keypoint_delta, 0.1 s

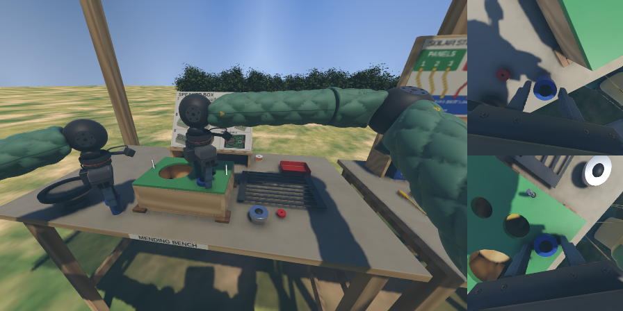R -95 276 415, 0 100 0, 60 0 -80, 58. L -392 337 400, 0 100 0, 59 0 -80, 54. Camera 398, 0 42 91, 100 0 0

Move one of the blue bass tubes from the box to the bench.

R500500501517500475481501523 L500503500504501495495501507
